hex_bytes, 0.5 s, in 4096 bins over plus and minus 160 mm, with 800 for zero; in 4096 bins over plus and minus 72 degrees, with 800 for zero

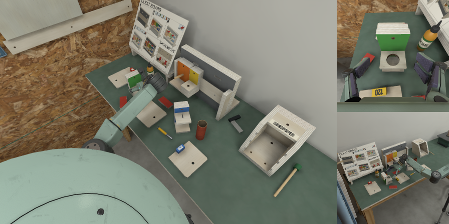R -173 690 723, -45 64 62, 81 0 59, 108. Base. Camera 784, -2 79 62, 100 3 0

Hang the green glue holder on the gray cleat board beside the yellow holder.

7BE800A858047FD7FF1A9800800800
